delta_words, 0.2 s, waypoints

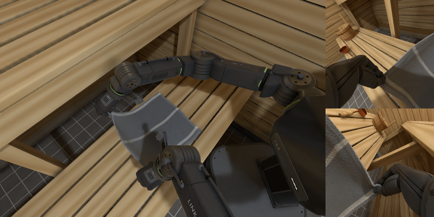R -210 577 330, -23 96 19, -73 -4 -68, 0, tips 12 30 106, 17 43 106, 3 43 106, -11 38 103, -24 40 92. L -36 573 119, 4 95 31, 85 -20 50, 0, tips 11 -32 105, 18 -37 104, 3 -43 106, -11 -38 103, -23 -40 92. Camera 756, 1 85 52, 100 -1 0

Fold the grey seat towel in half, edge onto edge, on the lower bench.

R right 78 down 22 away 71 tipaway 3 cw 2 tipright 5 close 1t502521492i500489496m501495497l500500500 L right 79 down 22 away 70 tipaway 5 cw 3 tipright 1t502492497i499503500m501503498r500500500l500499500
